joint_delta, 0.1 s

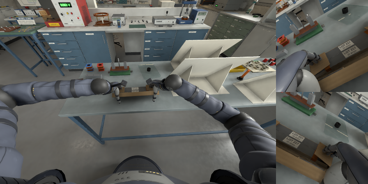R joints 50 38 -56 115 38 -80 62, 533 -96 48, -1 20 -98, 100 7 0, 96, tips 15 -12 123, 21 106 124, 4 107 125, -13 107 122, -28 104 102. L joints 84 47 -98 120 -138 67 -87, 522 121 43, 2 -19 -98, -100 -8 -1, 96, tips 15 10 123, 21 -106 124, 5 -106 125, -12 -107 122, -28 -104 102. Torso joints 668. Base. Head 0 49. Camera 127 0 517, 66 0 -75, 0 -100 0

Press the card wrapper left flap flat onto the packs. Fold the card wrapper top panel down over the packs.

R497496498490496508496499t500500500i500500500m500500500r500500500l500500501 L500499500496502497498500t500498500i500500500m500499501r500500500l500500500
